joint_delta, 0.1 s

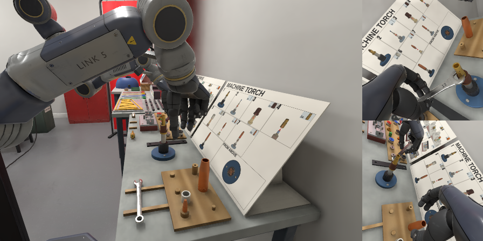R joints 37 36 -28 84 49 -94 -49, 526 -238 183, -1 0 -100, 62 79 0, 47, tips 15 16 125, 24 78 126, 6 78 126, -10 40 66, -22 39 59. L joints 9 29 -32 84 22 -70 -10, 557 42 135, 3 -2 -100, -83 55 -4, 9, tips 15 -34 124, 24 -59 125, 6 -58 125, -11 -43 56, -22 -42 51. Torso joints 754. Base. Camera 432 -605 328, 23 92 -32, 97 -23 4

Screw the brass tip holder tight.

R500500500500500500500501t500500500i500500500m500500500r500500500l500500500 L498500500500499500503491t503490497i499504499m500505498r500500500l500500500 B500500500
